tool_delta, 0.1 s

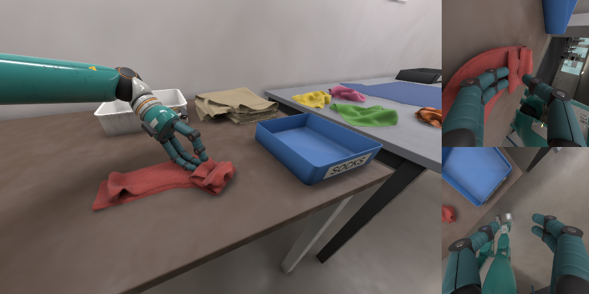R 356 -24 172, -1 100 1, 94 1 -33, 56, tips 0 -37 146, 12 36 147, -12 36 147. L -53 217 259, 69 60 -40, 52 -80 -30, 22, tips 0 20 145, 12 -19 146, -12 -19 146. Base. Head 8 35. Camera 257, 0 57 82, 100 0 0

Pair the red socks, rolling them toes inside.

R500500500500500500501t500500500i500500500m500500500 L500505491513500500506t500503500i500496500m500497500 B500500500
